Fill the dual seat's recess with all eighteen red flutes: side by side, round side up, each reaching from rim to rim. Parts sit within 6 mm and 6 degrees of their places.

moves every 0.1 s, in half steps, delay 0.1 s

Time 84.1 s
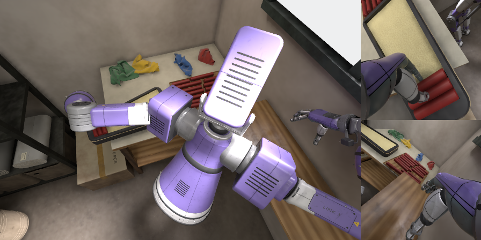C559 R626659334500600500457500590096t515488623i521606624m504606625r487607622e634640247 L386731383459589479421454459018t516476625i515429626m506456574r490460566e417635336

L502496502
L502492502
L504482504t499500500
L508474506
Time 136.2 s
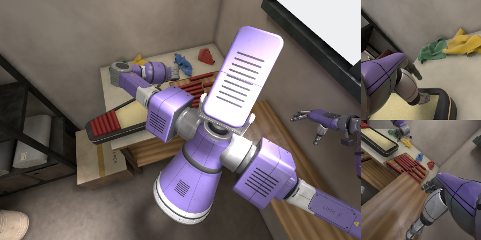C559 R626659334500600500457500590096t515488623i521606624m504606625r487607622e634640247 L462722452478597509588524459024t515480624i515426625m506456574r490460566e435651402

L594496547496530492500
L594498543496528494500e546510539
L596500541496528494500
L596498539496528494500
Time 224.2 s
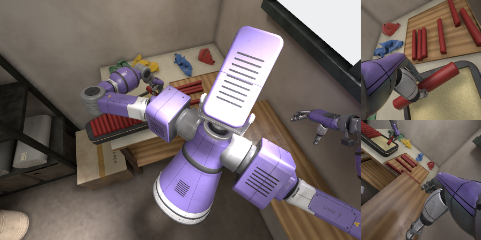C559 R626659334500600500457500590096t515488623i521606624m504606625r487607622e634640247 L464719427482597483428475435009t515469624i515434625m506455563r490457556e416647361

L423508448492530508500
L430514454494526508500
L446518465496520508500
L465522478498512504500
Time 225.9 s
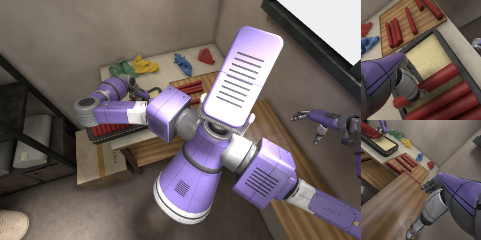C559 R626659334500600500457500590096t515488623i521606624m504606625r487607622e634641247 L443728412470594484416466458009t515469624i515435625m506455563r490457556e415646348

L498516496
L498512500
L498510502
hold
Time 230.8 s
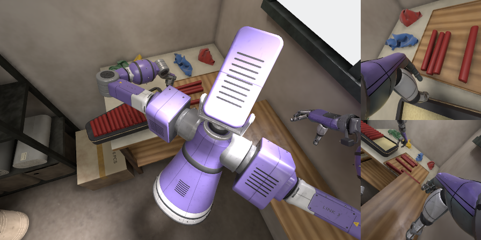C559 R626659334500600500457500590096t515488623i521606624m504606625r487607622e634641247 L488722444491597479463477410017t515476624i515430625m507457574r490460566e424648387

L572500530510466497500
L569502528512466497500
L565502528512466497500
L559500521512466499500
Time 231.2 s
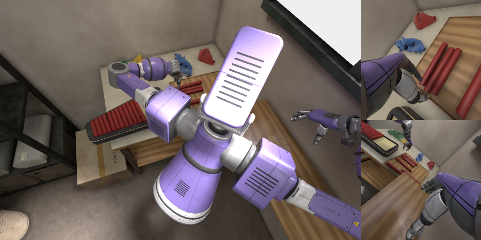C559 R626659334500600500457500590096t515488623i521606624m504606625r487607622e634641247 L504722451498599486488486402017t515476624i515430625m507457574r490460566e436650402

L557496517512464501500
L554494509512464501500e559500551
L550494503512466501500
L542500498512468501500
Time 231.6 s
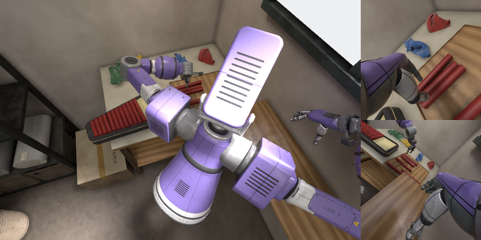C559 R626659334500600500457500590096t515488623i521606624m504606625r487607622e634641247 L514721454501600493510493401017t515476624i515430625m507457574r490460566e445650411

L536508494512468501500
L526524495508478502500
L516536497
L506546500500498500500
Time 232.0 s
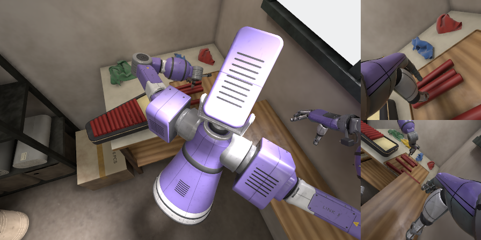C559 R626659334500600500457500590096t515488623i521606624m504606625r487607622e634641247 L521724453500600500529500404017t515476624i515430625m507457574r490460566e456652418

L500548502
L500546500
L500542500e516508507
L500534500
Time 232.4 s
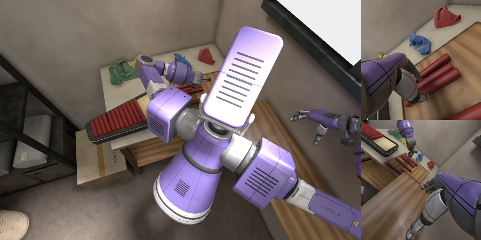C559 R626659334500600500457500590096t515488623i521606624m504606625r487607622e634641247 L521734453500600500529500404017t515476624i515430625m507457574r490460566e459655419

L500522500
L498512500
hold
L500500500
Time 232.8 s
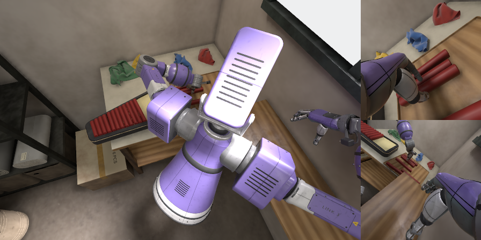C559 R626659334500600500457500590096t515488623i521606624m504606625r487607622e635641247 L521738453501600500529500404017t515476624i515430625m507457574r490460566e461656420

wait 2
L500504498
L502508498500498500500
L502514500
L502516500
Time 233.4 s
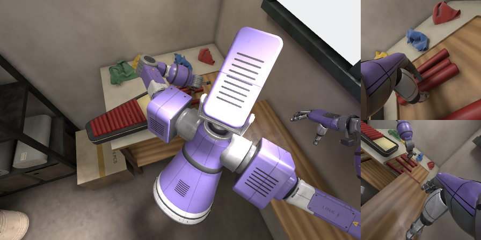C559 R626659334500600500457500590096t515488623i521606624m504606625r487607622e635641247 L521739453501600500530500404017t515476624i515430625m507457574r490460566e461657420

L502516498
L502510494
L502506492
L503504490
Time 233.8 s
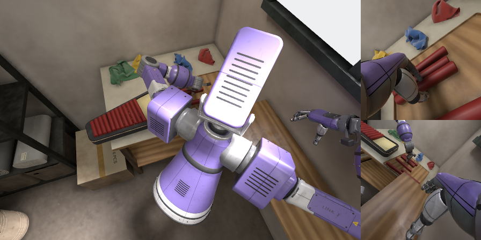C559 R626659334500600500457500590096t515488623i521606624m504606625r487607622e635641247 L522742452501600500530500404017t515476624i515430625m507457574r490460566e463658421

L503504490
L503504490
L503506488
L503506488
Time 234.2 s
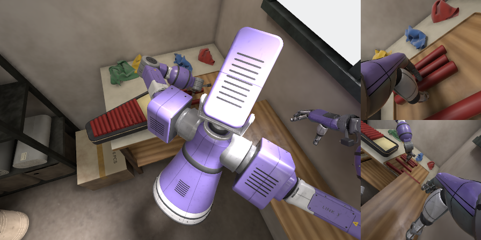C559 R626659334500600500457500590096t515488623i521606624m504606625r487607622e635641247 L523742450501600500530500405018t515476624i515429625m507457574r490460566e463658421

L502508494
L500512500i500502500
L498516504
L500512506
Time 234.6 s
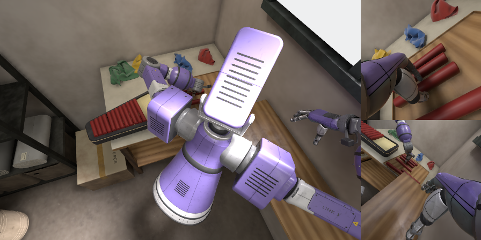C559 R626659334500600500457500590096t515488623i521606624m504606625r487607622e635641247 L523743450500600500530500405017t515476624i515430625m507457574r490460566e463659421

L500508506i500499500
L500506504i500499500
hold
hold
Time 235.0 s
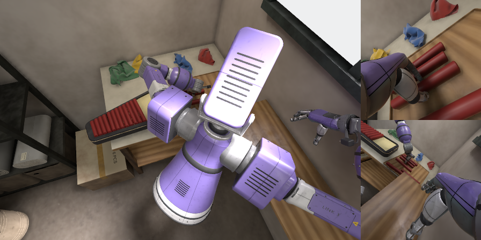C559 R626659334500600500457500590096t515488623i521606624m504606625r487607622e635641247 L523745451500600500530500404017t515476624i515430625m507457574r490460566e464660421

hold
Lt500495500i500505500
hold
Lt500495500i500505500
Lt500496500i500505500
Lt500498499i500503499
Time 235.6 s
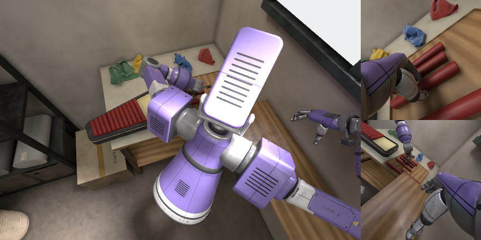C559 R626659334500600500457500590096t515488623i521606624m504606625r487607622e635641247 L523745451501600500530500404011t515472625i515434626m507457574r490460566e464660421

Lt500493498i501507498m500500498r500500498
Lt501492498i502508498m500500497r500500497
Lt501491498i501508498m500500497
Lm500500497r500500497
Lm500500497r500500497
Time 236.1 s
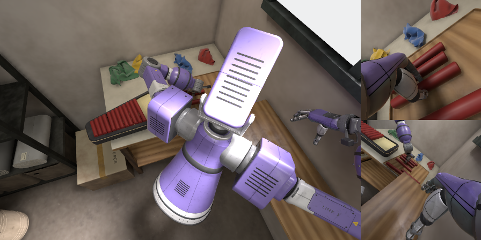C559 R626659334500600500457500590096t515488623i521606624m504606625r487607622e635641247 L523745451501600500530500404010t515471624i515435625m507456571r490460563e464660421

Lm500500497
Lm500500497r500500497
hold
L500494500m500500497r500499497
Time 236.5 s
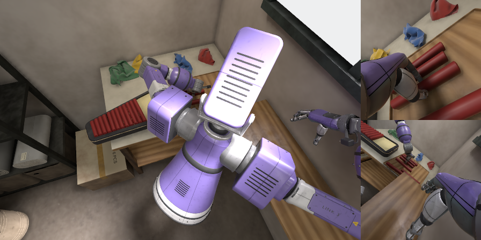C559 R626659334500600500457500590096t515488623i521606624m504606625r487607622e635641247 L523745451501600500530500404010t515471624i515435625m507456568r490460560e464660421

L500486498
L500476500m500500497r500499498
L500470502
L500460502
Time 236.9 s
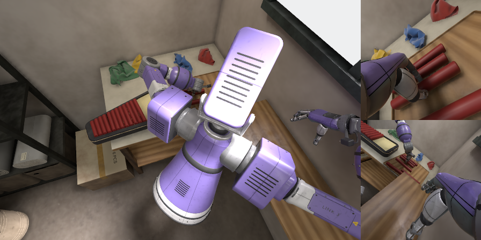C559 R626659334500600500457500590096t515488623i521606624m504606625r487607622e635641247 L523742451501600500530500404010t515471624i515435625m507456564r490458557e462658420

L500452500m500499499r500499499
L500446500e488474497
L502442500
L502444500
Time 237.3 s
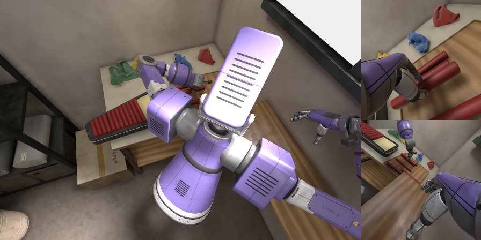C559 R626659334500600500457500590096t515488623i521606624m504606625r487607622e635641247 L523733451501600500530500404010t515471624i515435625m507456563r490458556e460655420

L498450502
L490460503496506500500
L482470505492518500500
L474482503490528497500
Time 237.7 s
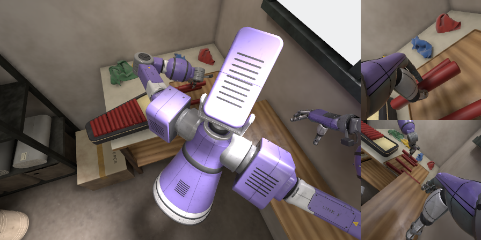C559 R627659334500600500457500590096t515488623i521606624m504606625r487607622e635641247 L522722451501600499528499404011t515471624i515435625m507455563r490457556e457651418

L468492502490534497500
L460498500488534499500
L454500497488532499500
L452500493488532499500
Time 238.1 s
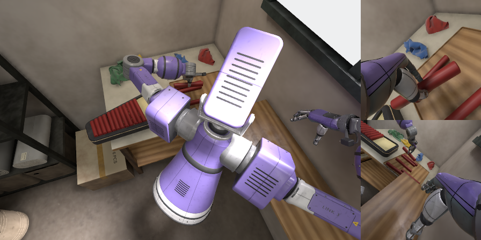C559 R626659334500600500457500590096t515488623i521606624m504606625r487607622e635641247 L515720451500600491506491401011t515471624i515435625m507455563r490457556e446650411

L451500487488534499500
L451500483488534501500
L447498479488534503500
L445498475490532503500
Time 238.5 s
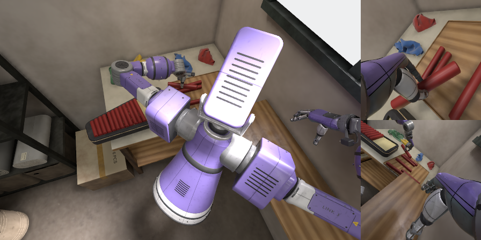C559 R626659334500600500457500590096t515488623i521606624m504606625r487607622e635641247 L504720448496598482480482404011t515471624i515435625m507455563r490457556e433650399

L442498469490534503500
L438502464488534503500
L432504460488534505500
L428504460490534505500e465502438
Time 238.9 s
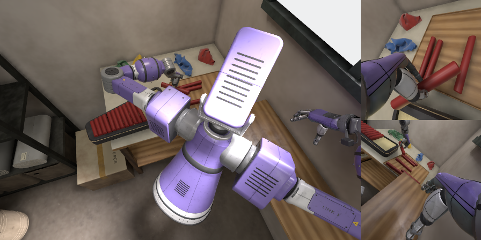C559 R626659334500600500457500590096t515488623i521606624m504606625r487607622e635641247 L491720441489596476458474413010t515471624i515435625m507455563r490457556e425649388

Re498496498 L428502458490534505500
L424500454490534507500e472502436
L424498454489532509500
L425500452489532509500
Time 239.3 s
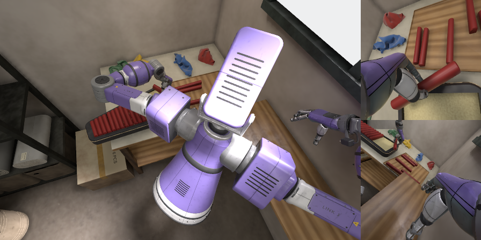C559 R626659334500600500457500590096t515488623i521606624m504606625r487607622e634640247 L477720433480594474442467426010t515471624i515435625m507455563r490457556e420649378

L425500452491534510500
L426502454491534510500e485496445
L430504458491534510500
L438510462493530510500
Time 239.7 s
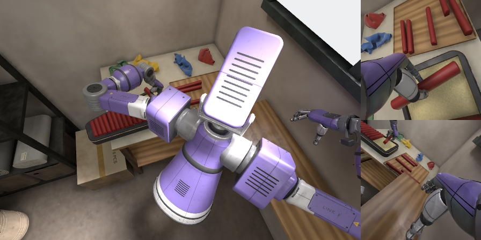C559 R626659334500600500457500590096t515488623i521606624m504606625r487607622e634640247 L459720422466591475427458446010t515471624i515435625m507455563r490457556e416647363

L450518467496524508500
L465522474496516504500
L479526485498506502500
L488526493e500506496
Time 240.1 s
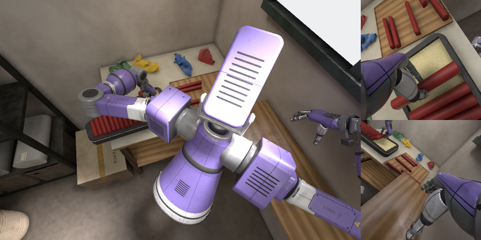C559 R626659334500600500457500590096t515488623i521606624m504606625r487607622e634640247 L450724416459588478422453459010t515471624i515435625m507455563r490457556e415646359

L496520496
L500512498
hold
L500502500
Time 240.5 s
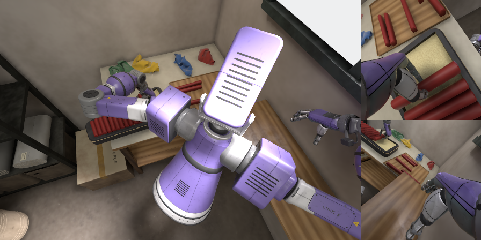C559 R626659334500600500457500590096t515488623i521606624m504606625r487607622e634641247 L449727415459588478422453459010t515471624i515435625m507455563r490457556e415647358

hold
hold
L500504500
L498506500
L498510500
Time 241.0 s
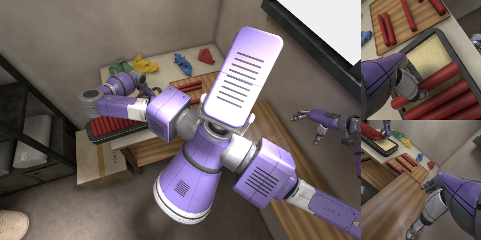C559 R626659334500600500457500590096t515488623i521606624m504606625r487607622e634641247 L449728415459588478422453459010t515471624i515435625m507455563r490457556e415647359

L498514500500502502500
L498518500
L496518500
L498514500
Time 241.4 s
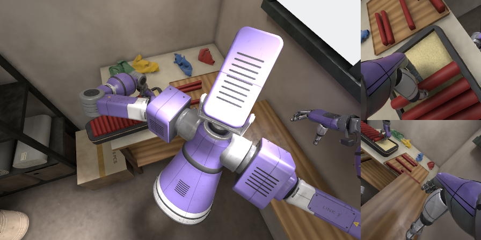C559 R626659334500600500457500590096t515488623i521606624m504606625r487607622e634641247 L448731415458588478422452459010t515471624i515435625m507455563r490457556e415647360

L500508500
L500504498
hold
L500500500
